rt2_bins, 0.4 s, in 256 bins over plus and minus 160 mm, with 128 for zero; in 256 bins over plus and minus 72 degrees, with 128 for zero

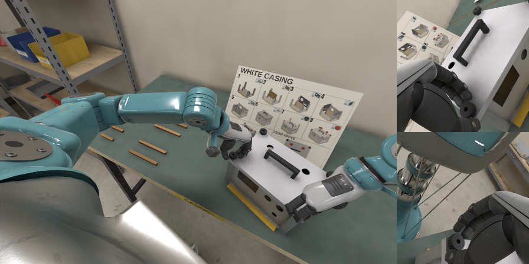R 381 -54 1007, 0 1 -100, -74 67 0, 28, tips 15 25 124, 24 68 125, 7 69 125. L 421 167 1006, -1 0 -100, -84 54 1, 27, tips 15 -25 124, 24 -68 125, 6 -68 125. Base. Head 39 47. Camera 106 50 1442, 54 43 -73, 63 -78 0

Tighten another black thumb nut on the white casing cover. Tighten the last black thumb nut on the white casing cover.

0 128 127 128 128 128 192 210 128 132 128 128 124 128 128 123 128 128 128 129 127 128 192 206 129 124 127 127 131 127 128 131 127 128 128 128 128 128
